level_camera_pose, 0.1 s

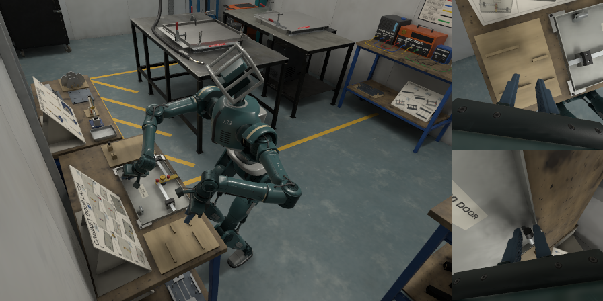R -429 1026 1063, -61 73 30, -76 -46 -46, 21. L -97 917 748, -39 92 -1, -3 0 100, 30. Base. Camera 1055, 3 62 79, 100 -5 0
R393756516439573530424454454021 L476729437461592499497500600030 B500500500

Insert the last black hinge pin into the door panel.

R393756515439573530424454454028
